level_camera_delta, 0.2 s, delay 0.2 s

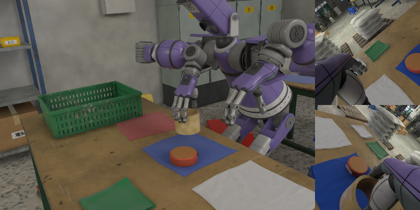R 90 365 948, 0 100 0, -51 0 -86, 82, tips 16 0 125, 21 96 126, 4 98 125, -12 94 122. L 209 270 676, 0 100 0, 93 0 38, 96, tips 15 12 123, 21 -106 124, 4 -106 125, -13 -107 122. Camera 471, -2 32 95, 100 7 0

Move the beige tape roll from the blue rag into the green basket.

R486457514500500500485t499532499i499486502m501487500r500495500 L500500500
